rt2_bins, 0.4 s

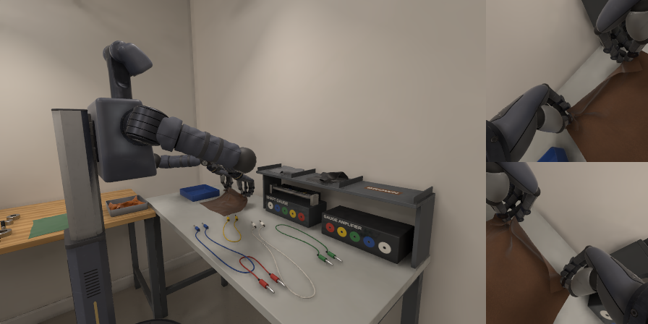R 613 -7 65, 11 0 -99, 97 21 10, 0, tips 15 40 123, 20 54 126, 4 55 125, -13 49 122, -28 50 109. L 619 167 66, 11 0 -99, -96 27 -10, 0, tips 14 -42 123, 20 -55 126, 4 -50 123, -13 -47 121, -27 -53 109. Base. Camera -144 -950 432, 61 77 -15, 78 -62 -2

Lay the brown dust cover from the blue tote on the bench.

0 144 127 114 128 114 125 255 128 128 128 128 128 128 128 128 128 128 128 128 128 128 128 144 128 113 127 114 132 255 128 128 128 128 128 128 128 128 128 128 128 128 128 128 128 128 128 128
